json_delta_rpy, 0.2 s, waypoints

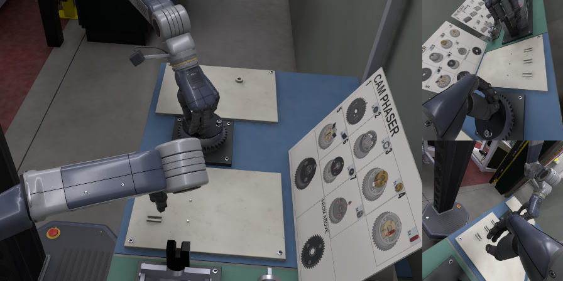R 388 -238 114, 1 0 -100, -34 94 0, 10, tips 15 35 125, 23 59 125, 6 60 125, -10 40 66, -21 39 60. L 428 21 70, 1 1 -100, -62 78 0, 2, tips 16 -38 124, 24 -54 125, 7 -56 125, -9 -40 60, -21 -40 55. Base. Camera 487 -793 802, -1 73 -69, 100 6 4

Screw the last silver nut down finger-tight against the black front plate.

{"right": {"position": {"x": -0.2, "y": 0.0, "z": 0.1}, "grip": 0.11, "thumb": {"thumb_x": 0.1, "thumb_y": 0.7, "thumb_z": 0.0}, "index": {"index_x": 0.0, "index_y": -0.1, "index_z": 0.0}, "middle": {"middle_x": 0.0, "middle_y": -0.1, "middle_z": 0.0}, "ring": {"ring_x": -0.1, "ring_y": 0.0, "ring_z": -0.4}, "little": {"little_x": 0.2, "little_y": -0.1, "little_z": 0.1}}, "left": {"position": {"x": 0.5, "y": 0.9, "z": -0.4}, "rotation": {"roll": 0.0, "pitch": 0.1, "yaw": -22.4}, "grip": 0.00, "thumb": {"thumb_x": 0.0, "thumb_y": -15.0, "thumb_z": -5.0}, "index": {"index_x": -2.0, "index_y": 8.0, "index_z": -3.0}, "middle": {"middle_x": -0.7, "middle_y": 9.2, "middle_z": -4.2}, "ring": {"ring_x": -1.0, "ring_y": 0.0, "ring_z": -2.6}, "little": {"little_x": 0.1, "little_y": 0.0, "little_z": -1.0}}, "base": {"forward": -0.1, "left": 0.0, "turn_left": 0.0}}
